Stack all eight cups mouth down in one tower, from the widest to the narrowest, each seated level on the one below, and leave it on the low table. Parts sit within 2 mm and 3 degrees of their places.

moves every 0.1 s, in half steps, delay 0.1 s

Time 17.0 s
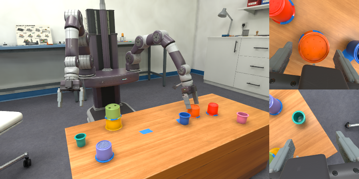C518 R418580436503587450400500494094e413471501 L590608484524594476429500430094e543503532

L511536493
L505524497
L501510498
L500504500
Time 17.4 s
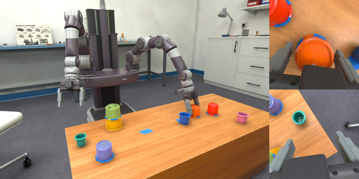C518 R418580436503587450400500494094e413471501 L591614483524594475429500430094e545508530

hold
hold
L500498500500500500472
hold
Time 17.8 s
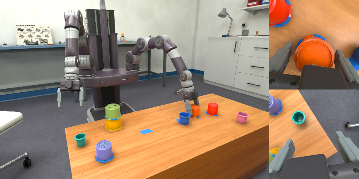C518 R418580436503587450400500494094e413471501 L591614482524594475429500430094e545508530

hold
hold
L499496502
L499480502
L501462504
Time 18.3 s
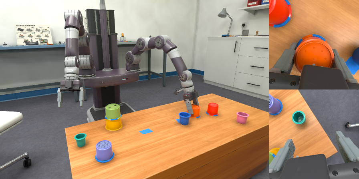C518 R418580436503587450400500494094e413471501 L591614483524594475429500430074e545507530

L501438504
L500422502
L500418502
L500430502
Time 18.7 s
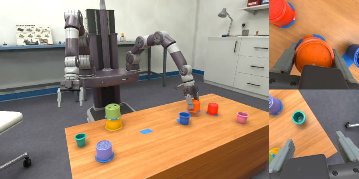C518 R418580436503587450400500494094e413471501 L591601483524594475429500430074e542498534

L500458502
hold
hold
L500498500
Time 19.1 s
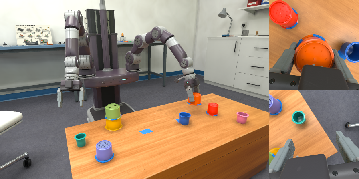C518 R418580436503587450400500494094e413471501 L591594483524594475429500430074e540495535

L498492499
L487474499500502498500
L471456499500504500500
L436448493500510500500
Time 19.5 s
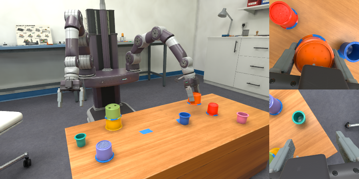C518 R418580436503587450400500494094e413471501 L590591483524594475428500430074e538491536

L406450487500518500500
L385460486500522500500
L379472485500526502500
L376484484503528503500
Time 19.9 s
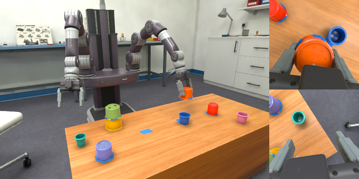C518 R418580436503587450400500494094e413471501 L570582481522593472420500440074e525481539

L375488480500528502500
L374490476500530502500
L370490475500532502500
L371490473500532502500
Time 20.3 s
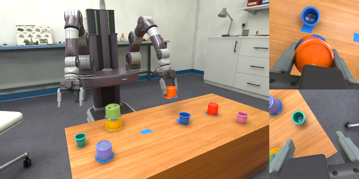C518 R418580436503587450400500494094e413471501 L545579477516594469410501457074e513477540

L373490472500534502500
L374492468500534502500
L373494464499534502500
L375494462499534502500
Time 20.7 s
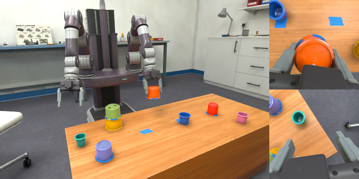C518 R418580436503587450400500494094e413472501 L519578471508594467402501479074e503475539

L376494459500534502500
L380496458500532502500
L380498458499530502500
L389498462499528502500
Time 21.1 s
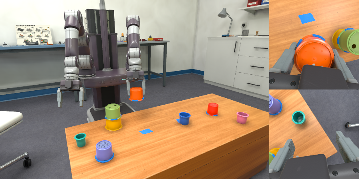C518 R417580436503587450400500494094e413472501 L494577463501594466400501502074e494478534

L398500464499524502500
L414502470500520502500
L427502473499514502500
L445508479499510502500
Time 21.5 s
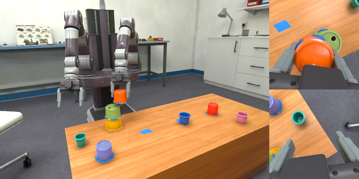C518 R417580436503587450400500494094e413471501 L474577456495594467402501518074e486482529

L459514484499508502500
L475516490
L488514495
L498506499500502500500
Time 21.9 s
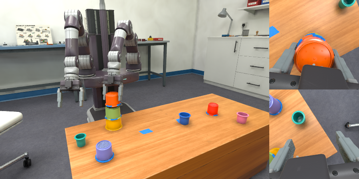C518 R417581436503587450400500494094e413471501 L467580452493594467402500522074e484485526

hold
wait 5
L502498501
hold
hold
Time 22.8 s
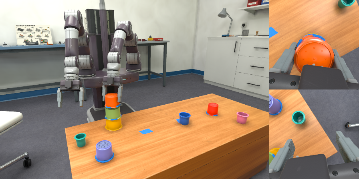C518 R418580436503587450400500494094e413471501 L467581452492594467403500523074e484485526

hold
L499498502
hold
L499500502
L500502500
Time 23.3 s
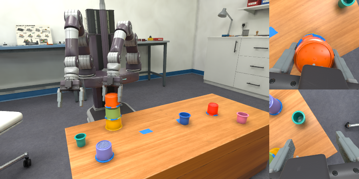C518 R418580436503587450400500494094e413471501 L467581452492594467403500523074e484485526

L500504500
L500502502
L500502502
L500502502
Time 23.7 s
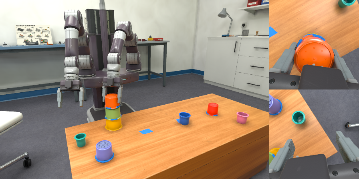C518 R418580436503587450400500494094e413471501 L466582452492594467403500523074e484486525

L500502502
hold
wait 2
L500500500
hold
